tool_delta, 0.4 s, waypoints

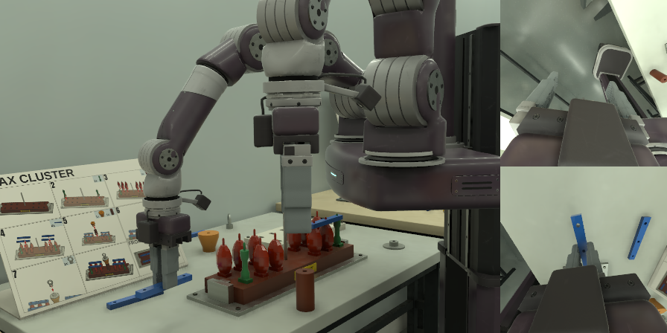R -164 316 926, -1 100 0, -79 -1 62, 15. L 49 129 608, -1 100 1, 3 -1 100, 94. Base. Camera 1222, 0 12 99, 100 3 0

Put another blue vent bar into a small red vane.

R369469425500499505485 L500500500500500500500 B500500500
